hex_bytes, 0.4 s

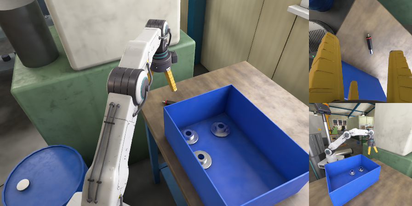R -6 557 695, 3 99 10, 29 -10 95, 101. Camera 1608, -4 69 72, 100 6 0

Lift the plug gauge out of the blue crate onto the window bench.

80380C811800800800000
